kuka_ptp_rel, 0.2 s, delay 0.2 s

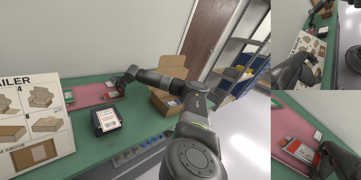R joints 92 88 -85 93 67 -57 39, 493 -580 17, 0 0 -100, 89 -46 0, 26, tips 16 19 107, 16 76 108, 6 44 66, -10 42 58, -22 41 53. L joints 116 34 -67 97 112 -92 -3, 430 76 264, -5 17 -98, -25 95 17, 41, tips 15 -19 124, 24 -75 125, 7 -75 125, -10 -40 66, -21 -39 59. Torso joints 179. Base. Head -58 28. Camera 127 -80 460, 37 -75 -55, -84 -52 14

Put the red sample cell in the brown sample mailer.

R: PTP_REL {A1 -0.06, A2 -0.02, A3 -0.04, A4 -0.10, A5 0.05, A6 0.12, A7 -0.05}
R: GRIP(25.9)
R: SET_thumb({thumb_x -1.1, thumb_y -11.4, thumb_z 2.7})
R: SET_index({index_x -2.1, index_y 11.5, index_z 3.9})
R: SET_middle({middle_x 0.0, middle_y 0.0, middle_z 0.9})
R: SET_ring({ring_x -0.1, ring_y -0.1, ring_z 1.6})
L: PTP_REL {A1 0.03, A2 -0.11, A3 -0.03, A4 -0.07, A5 -0.03, A6 0.00, A7 0.02}
L: GRIP(41.3)
